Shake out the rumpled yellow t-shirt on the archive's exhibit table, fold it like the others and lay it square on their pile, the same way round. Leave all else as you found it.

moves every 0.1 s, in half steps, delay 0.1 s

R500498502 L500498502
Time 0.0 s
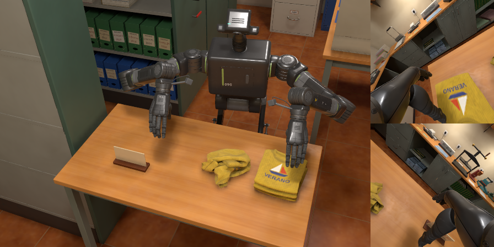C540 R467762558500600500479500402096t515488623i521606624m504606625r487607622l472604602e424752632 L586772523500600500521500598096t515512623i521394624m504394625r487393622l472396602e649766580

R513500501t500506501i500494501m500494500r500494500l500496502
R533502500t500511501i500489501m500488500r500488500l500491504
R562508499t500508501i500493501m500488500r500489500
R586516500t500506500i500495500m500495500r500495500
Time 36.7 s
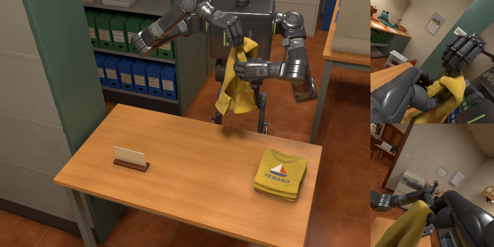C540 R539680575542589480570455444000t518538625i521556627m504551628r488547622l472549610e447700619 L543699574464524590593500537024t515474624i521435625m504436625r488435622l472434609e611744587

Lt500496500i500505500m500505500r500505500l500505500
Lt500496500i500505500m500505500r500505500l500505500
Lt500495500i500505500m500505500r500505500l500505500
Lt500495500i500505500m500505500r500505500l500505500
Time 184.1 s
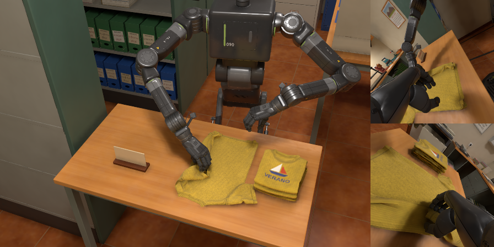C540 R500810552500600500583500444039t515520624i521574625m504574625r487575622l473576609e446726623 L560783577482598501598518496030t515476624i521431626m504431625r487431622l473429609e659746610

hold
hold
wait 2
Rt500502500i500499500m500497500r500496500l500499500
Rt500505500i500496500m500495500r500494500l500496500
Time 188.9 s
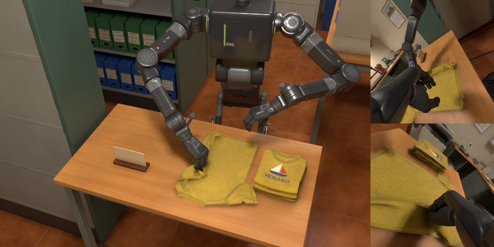C540 R501810552500600500583500444000t516547624i523553626m504550627r488547622l473549609e446725623 L560783577482598501598518496030t515476624i521431626m504431625r487431622l473429609e659746610

R502466493500504500500
R504460491500506500500
R504458485500506500500
R507466480500506500500
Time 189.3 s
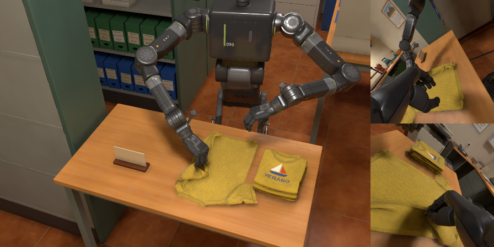C540 R501804550500600500581500442000t516547624i523553626m504550627r488547622l473549609e445721622 L560783577482598501598518496030t515476624i521431625m504431625r487431622l473429609e659746610

R514470472500508500500
R516474465500510500500
R519480460500512500500
R521486460500510500500e535492475
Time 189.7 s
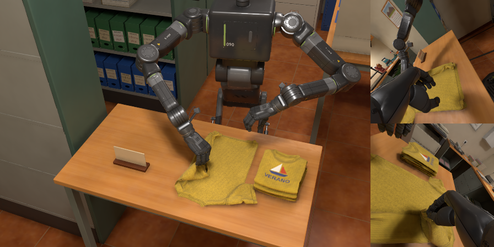C540 R504799544500600500578500437000t516547624i523553626m504550627r488547622l473549609e450719618 L560783577482598501598518496030t515476624i521431625m504431625r487431622l473429609e659746610

R519490467498508500500e533494475
R512494474498506500500
R507496488
hold
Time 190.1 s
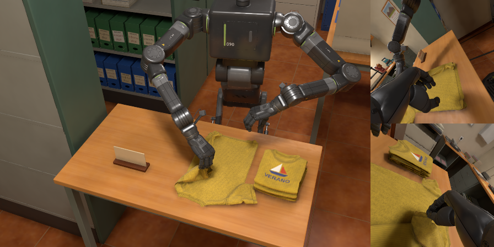C540 R507798537500600500574500433000t516547624i523553626m504550627r488547622l473549609e455718615 L560783577482598501598518496030t515476624i521431625m504431625r487431622l473429609e659746610

hold
hold
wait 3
R496498501
hold
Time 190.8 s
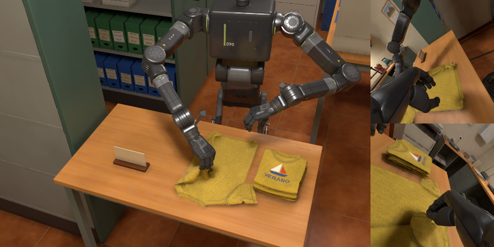C540 R507798537500600500574500433000t516547624i523553626m504550627r488547622l473549609e455718615 L560783577482598501598518496030t515476624i521431625m504431625r487431622l473429609e659746610

hold
hold
hold
R505502495
R508506484500502500500
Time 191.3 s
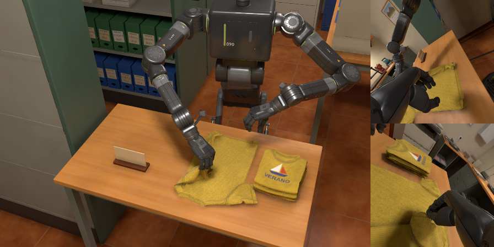C540 R507798537500600500574500433000t516547624i523553626m504550627r488547622l473549609e455718615 L560783577482598501598518496030t515476624i521431625m504431625r487431622l473429609e659746610

R516512471500504500500
R516518463500504500500
R517524461500504500500
R514532464500504500500
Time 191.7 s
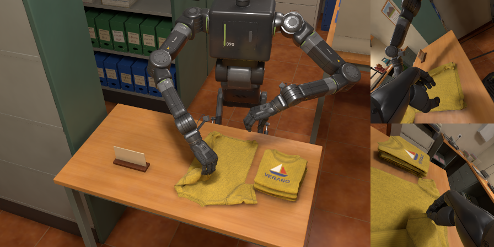C540 R510801531500600501573500432000t516547624i523553626m504550627r488547622l473549609e461722612 L560783577482598501598518496030t515476624i521431625m504431625r487431622l473429609e659746610

R513536468
R508540475
R506536482
R503528489
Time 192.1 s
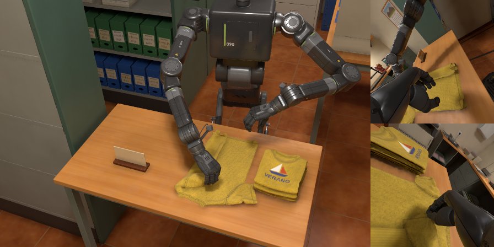C540 R512809524501600501572500431000t516547624i523553626m504550627r488547622l473549609e475732609 L560783577482598501598518496030t515476624i521431625m504431625r487431622l473429609e659746610

R501514496
hold
hold
hold
hold
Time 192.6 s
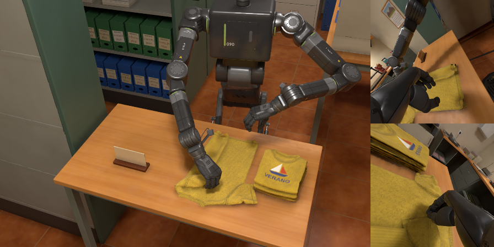C540 R512811524500600500572500431000t516547624i523553626m504550627r488547622l473549609e478734609 L560783577482598501598518496030t515476624i521431626m504431625r487431622l473429609e659746610

R497498505 L491502504500502498500
R496498507 L480506509499506496500
R495498512 L467514516499510494500
R491498513 L456518521498514492500
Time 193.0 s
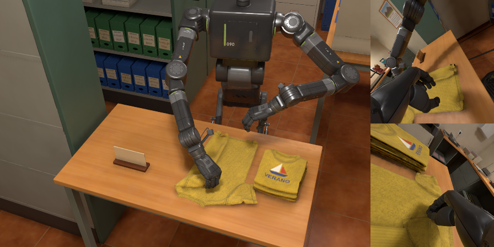C540 R512811524500600500572500431000t516547624i523553626m504550627r488547622l473549609e477734609 L558784578484599501598516493030t515476624i521431625m504431625r487431622l473429609e658747609

R491498514 L448522525498516492500
R489498515 L445524526498518490500
R492498516 L447524527498518490500
R492498516 L447524527498518490500
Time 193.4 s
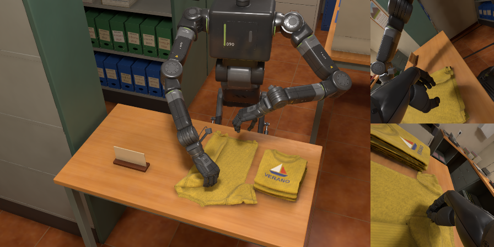C540 R510811527500600500572500431000t516547624i523553626m504550627r488547622l473549609e472733610 L547790583490600502598510481030t515476624i521431625m504431625r487431622l473429609e646752603

R492498516e480488503 L445524528498518492500
R491498514 L446524525498518492500
R491498514 L448524525498518492500
R493498514 L452522522496518493500
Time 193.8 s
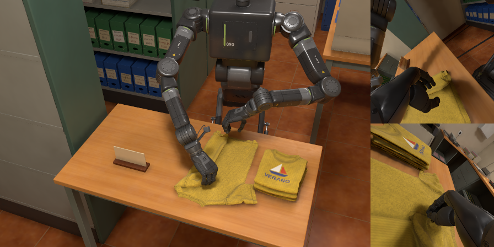C540 R509812529500600500572500431000t516547624i523553626m504550627r488547622l473549609e468731611 L538794587496600502595505470030t515476624i521431625m504431625r487431622l473429609e637754600

R493498512 L462518520499514494500
R494498510 L473512515499510496500
R498498507 L488504509
L495500505
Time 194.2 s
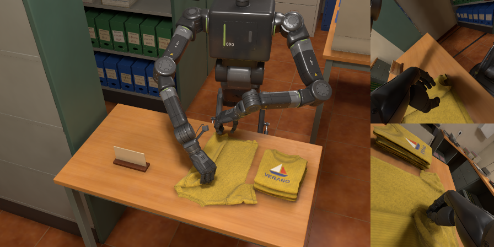C540 R508812531500600500572500431000t516547624i523553626m504550627r488547622l473549609e466731612 L531798590500600501592501462030t515476624i521431625m504431625r487431622l473429609e628756597

L500498502
hold
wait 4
L502498500
hold
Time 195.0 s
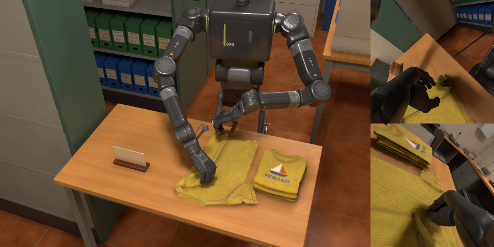C540 R508812531500600500572500431000t516547624i523553626m504550627r488547622l473549609e465730612 L531798590499600501592501462030t515476624i521431625m504431625r487431622l473429609e627756597

hold
hold
L496500491t500502500i500498500m500498500r500498500l500498500
L490502478
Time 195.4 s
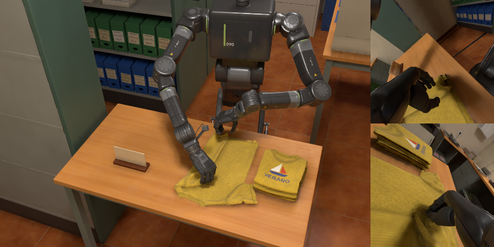C540 R508812531500600500572500431000t516547624i523553626m504550627r488547622l473549609e465730612 L531798590500600501592501462030t515476624i521431626m504431625r487430622l473428609e627756597

L484506461
L480512451
L480520451
L481528455
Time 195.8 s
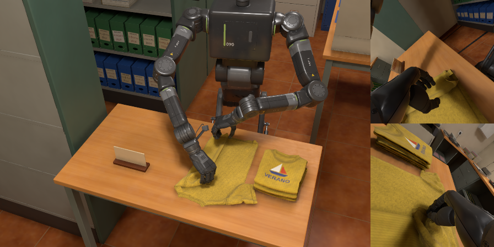C540 R508812531500600500572500431000t516547624i523553626m504550627r488547622l473549609e465730612 L528801581500600501592501462033t515477624i521429626m504429625r487429622l472427609e621756595

L485536464
L488542474
L494540483
L496532491e486504501
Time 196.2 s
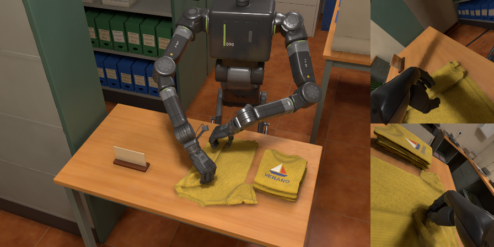C540 R508812531500600500572500431000t516547624i523553626m504550627r488547622l473549609e465730612 L525808575500600501592501462033t515477624i521429626m504429625r487429622l472427609e616757595

L499518496
hold
hold
hold
L500500502
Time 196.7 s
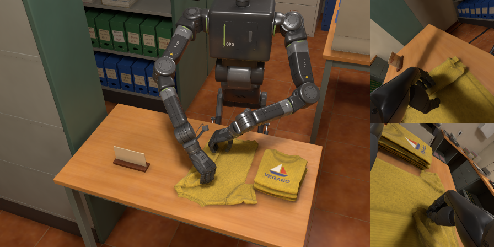C540 R508812531500600500572500431000t516547624i523553626m504550627r488547622l473549609e465730612 L525811574500600501592501462033t515477624i521429626m504429625r487429622l472427609e615757595

L500502500
L500504500
L500504502
L500504502
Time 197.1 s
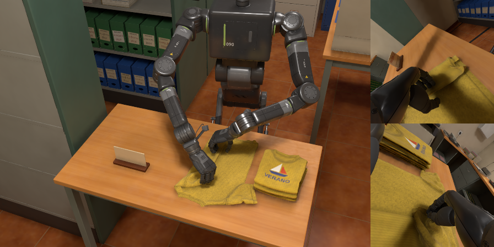C540 R508812531500600500572500431000t516547624i523553626m504550627r488547622l473549609e465730612 L525812574500600501592501462033t515477624i521429626m504429625r487429622l472427609e615758596

L500504502
L500504502
L501504504
L500506502
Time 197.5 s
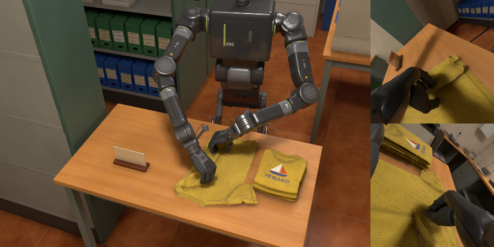C540 R508812531500600500572500431000t516547624i523553626m504550627r488547622l473549609e465730612 L525813574500600501592501462033t515477624i521429626m504429625r487429622l472427609e615758596

L500506502
L500506502
L502496501
L502496501
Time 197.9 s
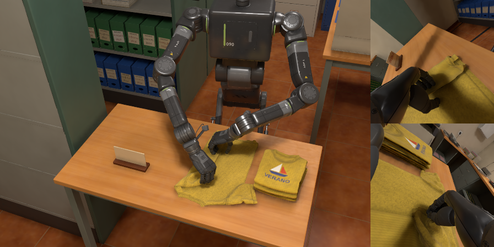C540 R508812531500600500572500431000t516547624i523553626m504550627r488547622l473549609e465730612 L525813574499600501592501462033t515477624i521430625m504430625r487429622l472427609e614758596

Li500499500m499499501
hold
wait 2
L499500502t500506500i500493500m500493500r500494500l500494500
L497500503t500511500i500486500m501486500r500489500l501491500
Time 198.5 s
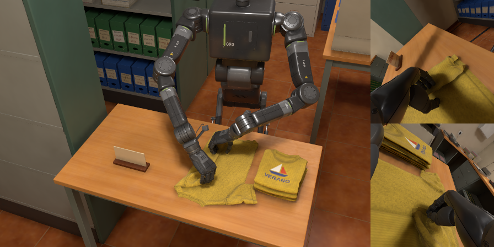C540 R508812531500600500572500431000t516547624i523553626m504550627r488547622l473549609e465730612 L525813574499600501592501462034t515477624i521429625m504429625r487429622l472427609e615758596

L495500503t500516500i500478499m501478499r500485500l500484499
L493498506t500515500i500477498m501477498r500485500l500486499
L493498506i500482498m500481498
L493500506i500494500
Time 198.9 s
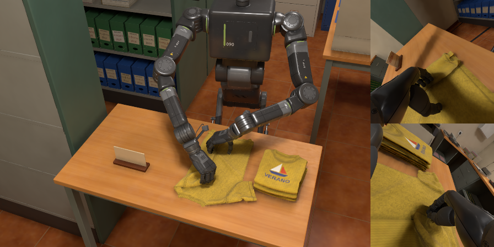C540 R508812531500600500572500431000t516547624i523553626m504550627r488547622l473549609e465730612 L524813575499600501592501462074t515494624i521405624m505405624r487411622l472409608e614758596

L495500503i500505501m500501501l500499500
L495500503t500497500m500502501r500501500l500501500
L495500503t500490500i500508501m500505501
L493500506t501483500i500509502m500506501
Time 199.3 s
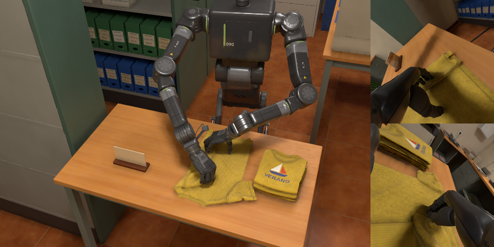C540 R508812531500600500572500431000t516547624i523553626m504550627r488547622l473549609e465730612 L522814575499600501592501462077t515496624i521406625m504402624r487409622l473409609e613759596

L493502506t501483499i500510501m500507501r500502500l499499500
L495502505t501491499r500504500l499500500
L495502503m500505500r500506500l499502500
L497500503t499501500i500504499m500504500r500507500l500505500
